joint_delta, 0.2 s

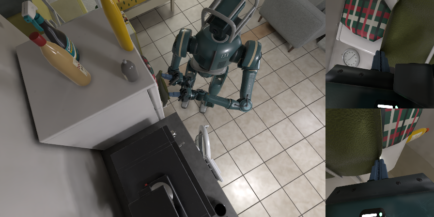R joints 5 10 -35 134 -116 -89 -48, 315 -281 325, 24 -83 50, -15 48 86, 2. L joints 63 12 -79 105 -55 -24 24, 430 -197 328, 38 -85 38, 15 -34 -93, 2. Torso joints 450. Camera 785 -69 1215, -27 -16 -95, -29 95 -7

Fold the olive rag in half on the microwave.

R580456513498505533407498 L573499504494567497506498
